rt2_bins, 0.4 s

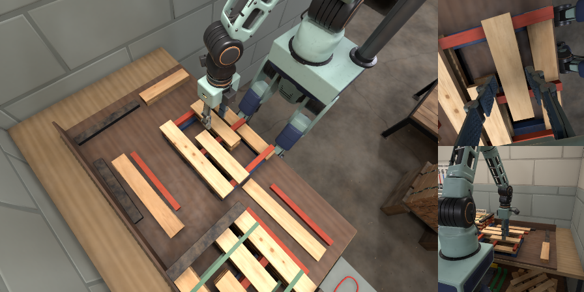R 401 -53 931, 0 0 -100, -100 -1 0, 53. Base. Camera 686 197 1535, -34 -25 -91, -73 68 8

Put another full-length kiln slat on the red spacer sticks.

0 186 133 145 128 130 128 134 128 128 128
